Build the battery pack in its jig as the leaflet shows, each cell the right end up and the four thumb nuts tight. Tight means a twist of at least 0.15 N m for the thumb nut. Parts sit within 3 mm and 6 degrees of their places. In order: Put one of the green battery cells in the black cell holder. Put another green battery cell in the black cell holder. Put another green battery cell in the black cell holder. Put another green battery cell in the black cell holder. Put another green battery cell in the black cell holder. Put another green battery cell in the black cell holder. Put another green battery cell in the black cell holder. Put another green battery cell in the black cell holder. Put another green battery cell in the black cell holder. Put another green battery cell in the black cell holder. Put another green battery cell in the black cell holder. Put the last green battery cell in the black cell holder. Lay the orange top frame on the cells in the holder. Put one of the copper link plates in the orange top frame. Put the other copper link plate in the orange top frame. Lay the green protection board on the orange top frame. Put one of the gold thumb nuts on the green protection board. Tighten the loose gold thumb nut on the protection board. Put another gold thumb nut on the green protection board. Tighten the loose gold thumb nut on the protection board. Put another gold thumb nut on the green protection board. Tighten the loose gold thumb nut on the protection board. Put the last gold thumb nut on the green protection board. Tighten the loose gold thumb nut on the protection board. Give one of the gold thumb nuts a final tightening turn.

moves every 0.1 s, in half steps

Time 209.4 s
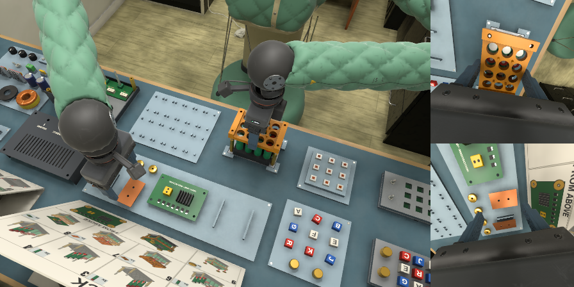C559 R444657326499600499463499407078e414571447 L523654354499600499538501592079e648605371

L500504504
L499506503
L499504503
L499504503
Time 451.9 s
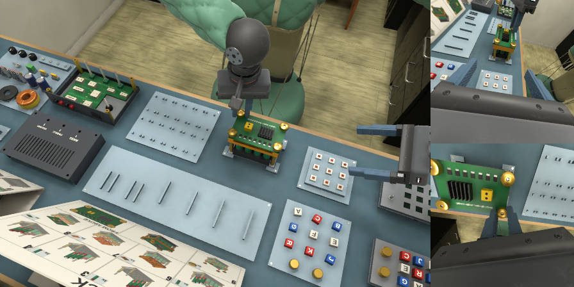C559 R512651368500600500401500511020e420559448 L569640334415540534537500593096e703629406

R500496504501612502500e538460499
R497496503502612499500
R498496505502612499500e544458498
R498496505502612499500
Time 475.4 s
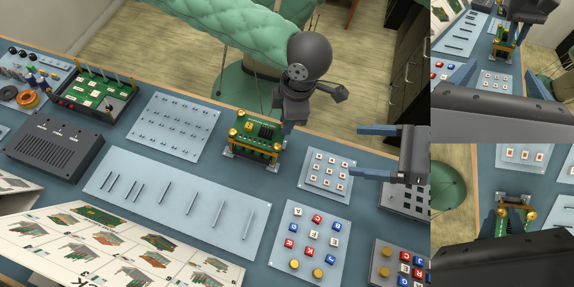C559 R537651357500600499497499400026e434578429 L569640334415540534537500593096e703629406

hold
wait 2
R499496503500500500474
hold
hold
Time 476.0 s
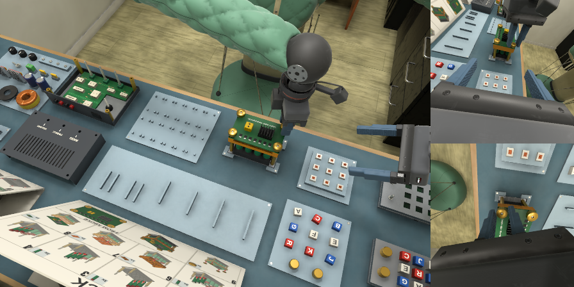C559 R537651357500600500497500400020e434578429 L569640334415540534537500593096e703629406

R499498503
hold
hold
R499498503500510500500
R499498503500526500500
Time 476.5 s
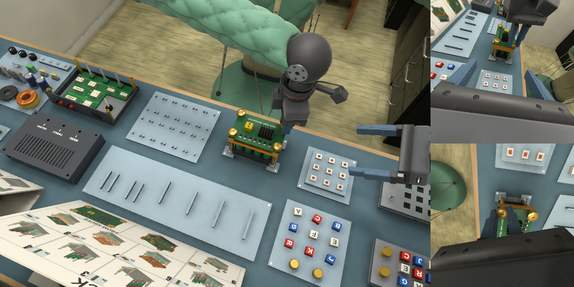C559 R537651357500600499495499400020e434578429 L569640334415540534537500593096e703629406

R499498503500530500500
hold
hold
hold
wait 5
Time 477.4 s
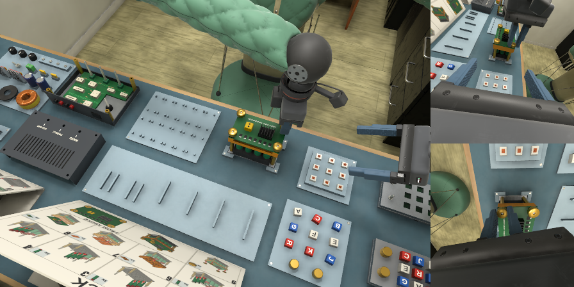C559 R537651357500600500483500401020e435577429 L569640334415540534537500593096e703629406

R499498503500502500514
R499498503500502500505
hold
R499496503
hold
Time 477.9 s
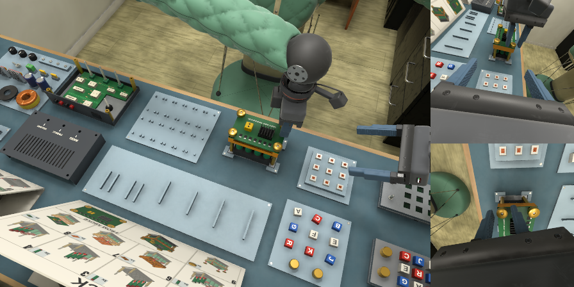C559 R537651357500600500482500402034e435577429 L569640334415540534537500593096e703629406

hold
hold
hold
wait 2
R499490503
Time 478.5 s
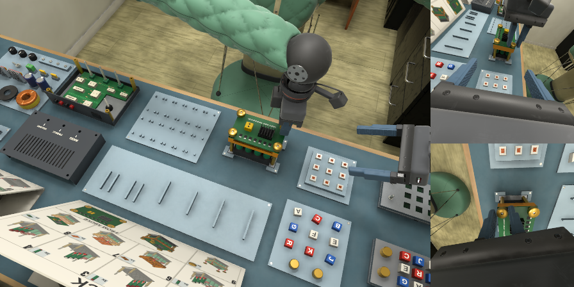C559 R537651357500600500482500402025e435577429 L569640334415540534537500593096e703629406

R498480501
R499470503
R497464503500500500535
R491456505500502500500
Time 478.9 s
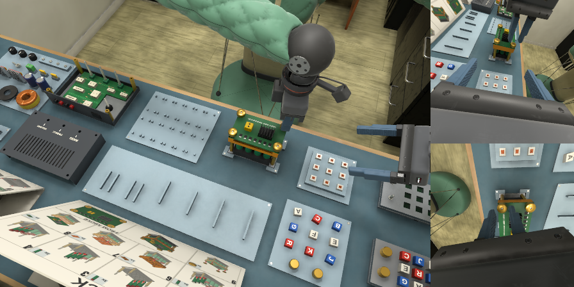C559 R537645357500600500482500402037e435575430 L569640334415540534537500593096e703629406

R486446507500504500500
R479444512498506501500
R471452515498506501540e489480515
R455468521500508500500
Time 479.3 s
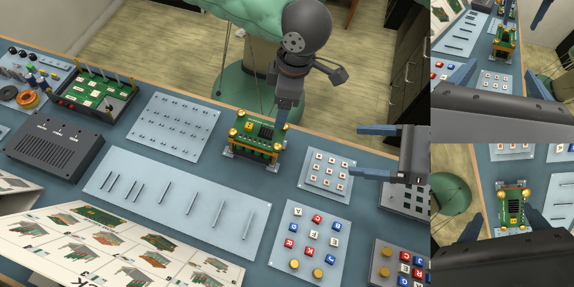C559 R532635359499600499478499402092e431570434 L569640334415540534537500593096e703629406

R440484527502508499500
R423494535500508500500
R411494542500508500500
R406492546500508500500e430504552
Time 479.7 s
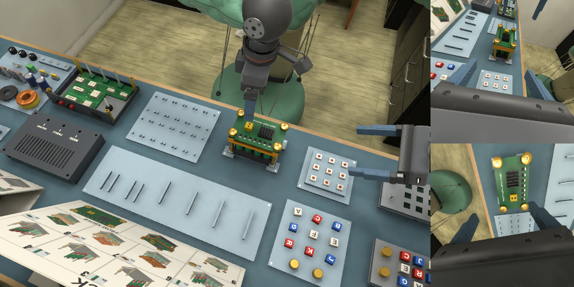C559 R516634366500600499472499404100e418569443 L569640334415540534537500593096e703629406

R407492548500508500500
R405492548500508500500
R410494544502508499500e437510554
R413496541502508499500
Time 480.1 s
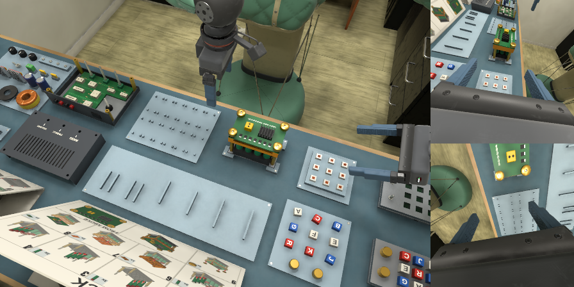C559 R496633375500600499467499406100e403569457 L569640334415540534537500593096e704629406

R420498538500506500500
R433500533501506502500
R448498526
R474496516500502500500
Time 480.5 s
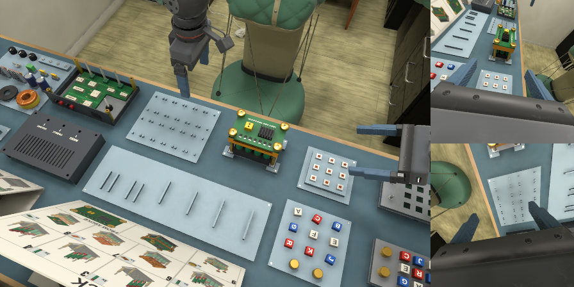C559 R484634381500600499463499407100e392571467 L569640334415540534537500593096e704629406

R492496507500502500500
R499498503
hold
hold
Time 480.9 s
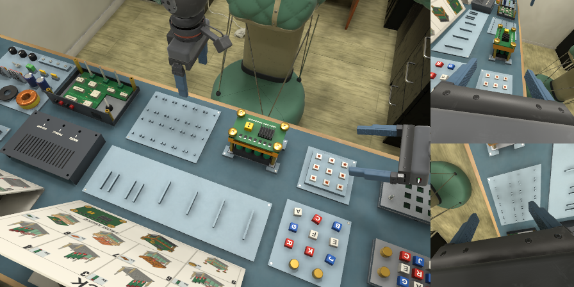C559 R483634381499600500463499407100e392571468 L569640334415540534537500593096e704629406

hold
R499496503
hold
hold
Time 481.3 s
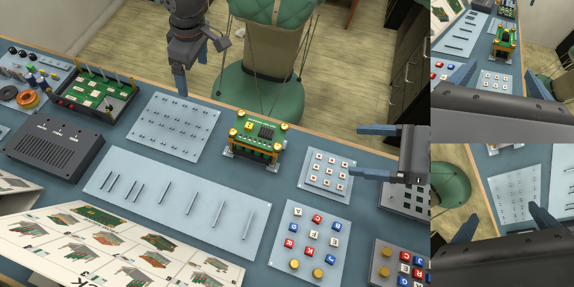C559 R483634381499600500463499407100e392571468 L569640334415540534537500593096e703629406

hold
hold
hold
hold
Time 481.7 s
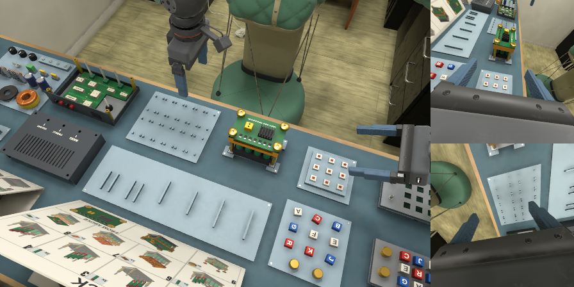C559 R483634381499600500463499407100e392571468 L569640334415540534537500593096e703629406

done
